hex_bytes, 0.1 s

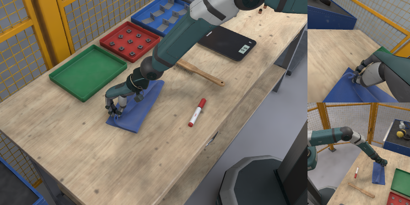R -137 860 695, -8 97 -22, -94 0 34, 0, tips 15 40 125, 22 56 125, 3 47 126. Camera 1788, 0 76 66, 100 1 0

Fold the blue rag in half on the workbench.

800800800800800800FFF7FB79C8188008338087FC85680B
